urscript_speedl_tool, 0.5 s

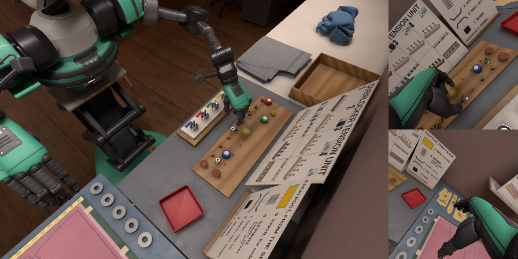R -289 403 188, 0 100 0, 76 0 -65, 96, tips 15 -12 123, 21 106 124, 4 106 125, -13 107 122, -28 104 102. L 123 629 500, -1 100 0, -58 0 81, 25, tips 15 -20 125, 15 -77 126, 6 -44 74, -10 -40 66, -21 -39 59. Base. Camera 1525, -2 81 58, 100 3 0

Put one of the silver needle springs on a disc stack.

speedl(in_tool([0.000, 0.000, 0.000, 0.00, 0.00, 0.00]), a=5) # right
rq_move(0) # right
set_thumb([0.000, 0.000, 0.000]) # right
set_index([0.000, 0.000, 0.000]) # right
set_middle([0.000, 0.000, 0.000]) # right
set_ring([0.000, 0.000, 0.000]) # right
set_little([0.000, 0.000, 0.000]) # right
speedl(in_tool([-0.017, -0.012, 0.009, 0.01, 0.00, 0.03]), a=5) # left
rq_move(218) # left
set_thumb([0.000, -0.005, 0.000]) # left
set_index([0.000, 0.015, 0.000]) # left
set_middle([0.001, 0.000, -0.001]) # left
set_ring([0.000, -0.001, -0.003]) # left
set_little([0.000, 0.000, 0.000]) # left
set_base([0.000, 0.000, 0.000])
